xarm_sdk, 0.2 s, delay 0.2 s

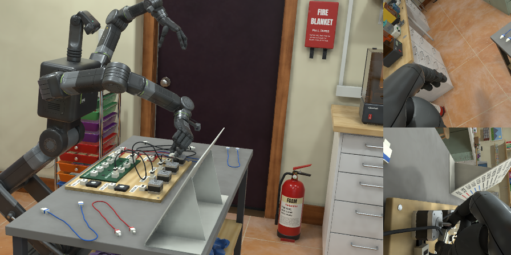R 589 -309 916, -36 -55 -75, 75 -65 12, 6, tips 15 32 124, 16 62 126, 6 44 69, -10 41 61, -21 40 55. L 405 268 1261, 0 0 -100, -100 0 0, 96, tips 15 12 123, 21 -106 124, 4 -106 125, -13 -107 122, -28 -104 102. Base. Camera 1040 -2108 1498, -21 95 -25, 97 22 5
right.set_servo_cartesian([589.4, -309.4, 916.2, 171.2, 40.5, 43.4])
right.set_gripper_position(57)
right.move_thumb(15.1, 31.7, 124.4)
right.move_index(15.5, 62.1, 126.1)
right.move_middle(6.3, 44.2, 68.8)
right.move_ring(-9.6, 40.6, 60.8)
right.move_little(-21.2, 40.1, 55.1)
left.set_servo_cartesian([405.5, 267.9, 1261.1, -180.0, -0.1, -90.0])
left.set_gripper_position(850)
left.move_thumb(15.0, 12.0, 123.1)
left.move_index(21.1, -105.7, 124.2)
left.move_middle(4.0, -106.2, 125.3)
left.move_ring(-12.5, -106.9, 121.5)
left.move_little(-28.1, -104.4, 102.2)
base.move(0.0, 0.0, 0.0)

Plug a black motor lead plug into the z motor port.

right.set_servo_cartesian([592.1, -301.8, 932.0, 171.2, 40.5, 43.4])
right.set_gripper_position(0)
right.move_thumb(15.9, 39.8, 122.1)
right.move_index(16.6, 52.4, 123.0)
right.move_middle(6.3, 44.1, 66.7)
right.move_ring(-10.1, 41.5, 59.5)
right.move_little(-21.2, 40.6, 53.5)
left.set_servo_cartesian([405.6, 267.6, 1261.2, -180.0, -0.2, -90.0])
